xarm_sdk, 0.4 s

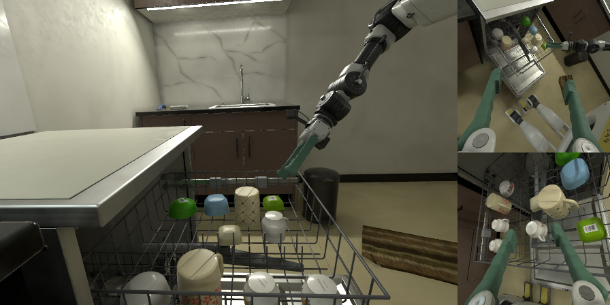R 488 -447 737, 62 42 -67, 11 -89 -45, 71. L 402 78 1160, 23 -64 -73, -69 -64 34, 124. Camera 608 144 952, 7 -96 -25, -100 -6 -4
right.set_servo_cartesian([488.0, -447.0, 736.5, -146.0, -36.2, -14.8])
right.set_gripper_position(485)
left.set_servo_cartesian([401.8, 77.9, 1159.8, 154.9, -36.2, -31.8])
left.set_gripper_position(850)

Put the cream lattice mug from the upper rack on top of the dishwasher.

right.set_servo_cartesian([515.8, -463.4, 733.8, -155.4, -41.1, 6.7])
right.set_gripper_position(554)
left.set_servo_cartesian([401.8, 77.8, 1159.8, 154.9, -36.2, -31.8])
